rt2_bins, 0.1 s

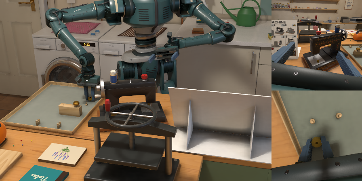R 288 -422 26, 0 0 -100, -57 -82 0, 24. L 414 -74 229, 76 -64 -6, -64 -74 -21, 110. Base. Camera 2088 -742 888, -87 27 -42, 31 95 -3

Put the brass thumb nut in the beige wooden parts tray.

0 128 128 127 128 128 128 255 128 128 128 128 128 128 1 128 128 128
